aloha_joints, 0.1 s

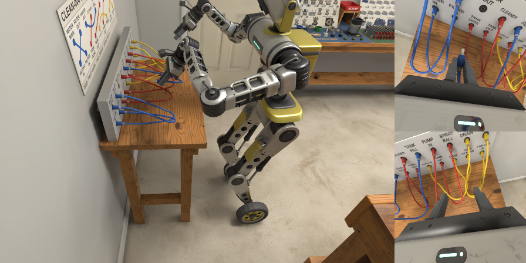R joints -7 57 35 131 58 -89 21, 404 -417 1038, 69 -5 -72, -8 -100 0, 60. L joints 74 11 -74 99 43 -92 81, 501 -43 986, 56 -12 -82, -1 -99 14, 15. Torso joints 410. Base. Camera 512 921 1590, -14 -71 -69, -99 15 4
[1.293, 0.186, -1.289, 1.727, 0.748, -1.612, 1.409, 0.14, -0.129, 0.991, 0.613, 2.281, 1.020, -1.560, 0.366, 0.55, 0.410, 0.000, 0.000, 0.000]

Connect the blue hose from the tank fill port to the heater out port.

[1.292, 0.186, -1.288, 1.720, 0.751, -1.608, 1.403, 0.00, -0.124, 0.996, 0.602, 2.275, 1.018, -1.557, 0.368, 0.55, 0.410, 0.003, 0.000, 0.000]
